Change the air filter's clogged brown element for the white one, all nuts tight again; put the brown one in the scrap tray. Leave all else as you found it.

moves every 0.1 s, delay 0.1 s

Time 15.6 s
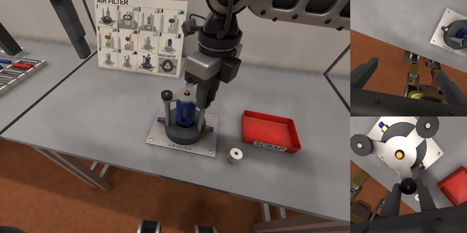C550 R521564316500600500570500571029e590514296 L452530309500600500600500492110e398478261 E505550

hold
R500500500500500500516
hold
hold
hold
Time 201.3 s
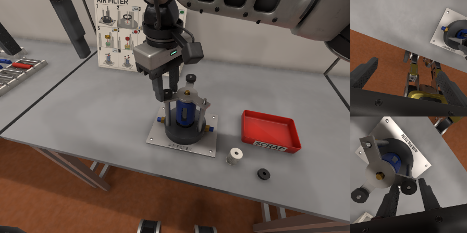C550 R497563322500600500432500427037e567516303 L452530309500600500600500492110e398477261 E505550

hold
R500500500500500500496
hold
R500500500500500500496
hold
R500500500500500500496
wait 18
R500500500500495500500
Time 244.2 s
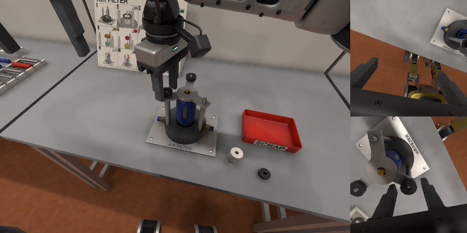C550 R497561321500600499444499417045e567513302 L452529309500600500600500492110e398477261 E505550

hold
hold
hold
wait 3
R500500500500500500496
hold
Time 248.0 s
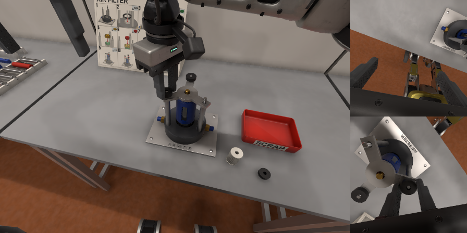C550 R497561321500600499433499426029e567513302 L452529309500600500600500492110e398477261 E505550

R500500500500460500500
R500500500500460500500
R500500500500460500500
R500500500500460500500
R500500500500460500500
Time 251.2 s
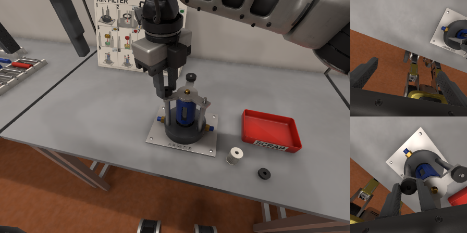C550 R497560322500600501568499573029e566520303 L452529309500600500600500492110e398477261 E505550

hold
hold
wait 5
R500496500500500500490
R499491500e500489498
R500486500e500481497
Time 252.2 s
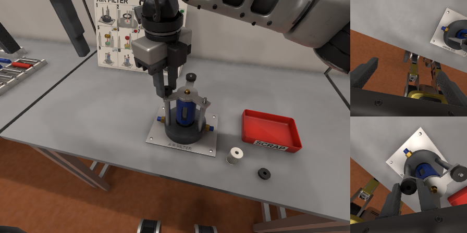C550 R497560322500600501568499573029e566519303 L452529309500600500600500492110e398477261 E505550

R502483499
R508481496500501500500
R515483494500503500500
R526490490500507500500e527486492
R536498486500511500500e538487488
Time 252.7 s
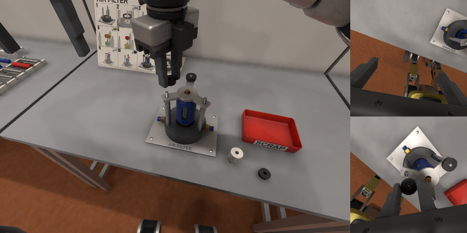C550 R501551320500600501569499572029e569512302 L452529309500600500600500492110e398477261 E505550

R542502482499513500500
R543502480499514500500
R542502478499515500500
R542503477499515500500
R542504477499515500500e541502476
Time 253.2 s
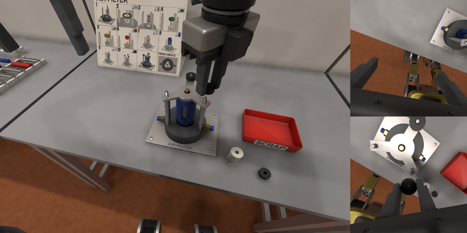C550 R520550312500600501583499556029e591509294 L452528309500600500600500492110e398477261 E505550

R542506478499515500500
R542509478500515499500
R542513477500515499500
R541515479499515500500
R540518481499515500500
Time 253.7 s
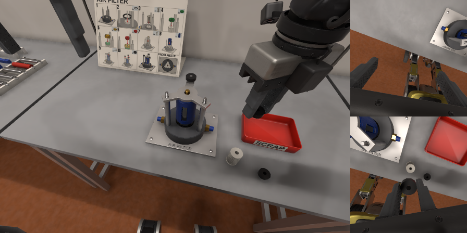C550 R545555298500600501596499528029e613514278 L452529309500600500600500492110e398477261 E505550

R540520483499515500500
R540523484500515500500
R538526484500515499500
R534528483500514499500
R530532485500514500500
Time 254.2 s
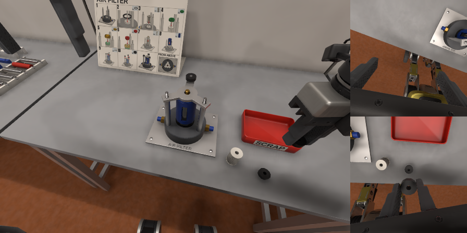C550 R566567289500600500600500500029e628523254 L452529309500600500600500492110e398477261 E505550

R526536488500514500500
R517539492500511500500
R509540495500507500500
R504536497
R502531498500501500500
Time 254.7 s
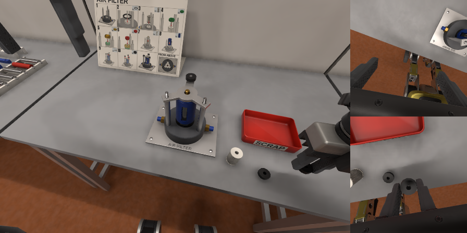C550 R577587283500600500598500479029e633529237 L452529309500600500600500492110e398477261 E505550

R501526499
R500522500
R499517500
R499512499
R500506499
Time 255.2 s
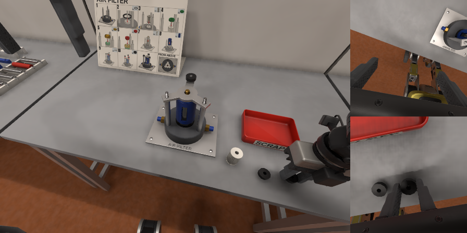C550 R578600283500600500597500478029e632532238 L452529309500600500600500492110e398477261 E505550

R500502500
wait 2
R500500500
R500501500
R501502501
R501502501
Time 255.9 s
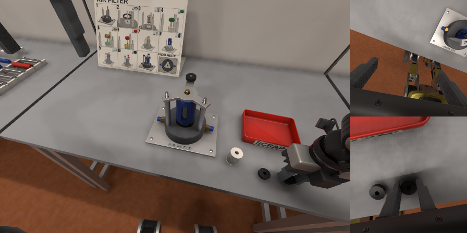C550 R578602283500600500597500478029e632532238 L452529309500600500600500492110e398477261 E505550

R501502500
R500502500
R500502500
R500500500
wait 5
R500500500500500500515
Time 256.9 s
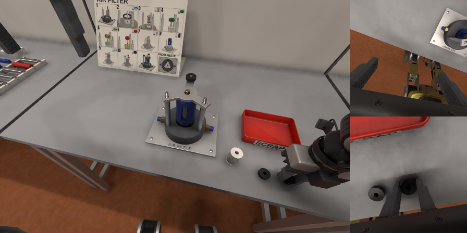C550 R578603283500600500597500478029e632533238 L452529309500600500600500492110e398477261 E505550

hold
hold
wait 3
R500496500
R500491499
R500486500
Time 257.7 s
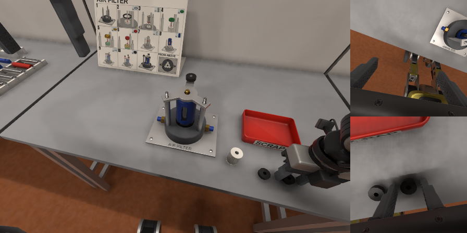C550 R578603283500600500597500478044e632532238 L452529309500600500600500492110e398477261 E505550

R499483500
R499477500
R499472500
R500467501
R500463502
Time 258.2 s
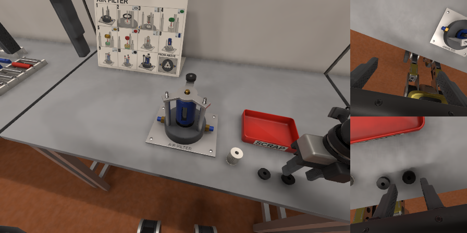C550 R578591283500600500597500478044e633530236 L452529309500600500600500492110e398477261 E505550

R498458503
R494454506
R490454510
R486457514
R479463518e489484542
